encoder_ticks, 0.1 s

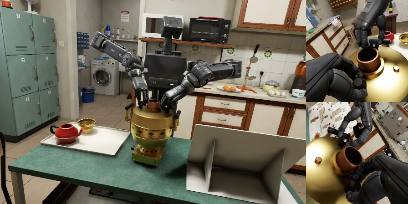R joints 120 33 -120 101 97 -39 26, 553 -58 278, 0 0 -100, 75 66 0, 23, tips 13 21 104, 19 56 104, 5 57 105, -9 34 55, -18 33 49. L joints 101 35 -101 78 129 -55 -14, 569 63 278, -30 -22 -93, -59 80 0, 20, tips 12 -22 104, 20 -54 105, 5 -56 105, -9 -36 47, -18 -36 43. Torso joints 704. Base. Camera 1371 96 532, -95 -12 -29, -15 99 8
3414,2423,680,3198,3147,1602,2346,23,13,21,104,19,56,104,5,57,105,-9,34,55,-18,33,49,3197,2442,897,2936,3519,1418,1888,20,12,-22,104,20,-54,105,5,-56,105,-9,-36,47,-18,-36,43,704,0,0,2048

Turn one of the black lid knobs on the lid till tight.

3480,2356,618,3246,2979,1535,2788,6,14,33,101,19,53,103,5,53,103,-9,34,52,-18,33,48,3197,2443,897,2936,3520,1418,1888,5,13,-33,101,19,-48,103,5,-50,103,-9,-36,47,-18,-36,43,704,0,0,2048
